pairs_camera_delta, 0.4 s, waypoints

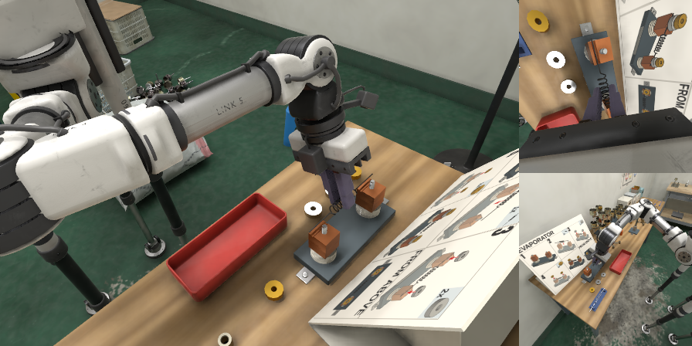R 131 40 564, 32 81 48, 61 21 -76, 14. Camera 527, -10 -71 -70

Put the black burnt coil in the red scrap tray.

position x=-59 y=-8 z=-13 rotation rx=+1.2 ry=-1.0 rz=+0.9 grip=-5
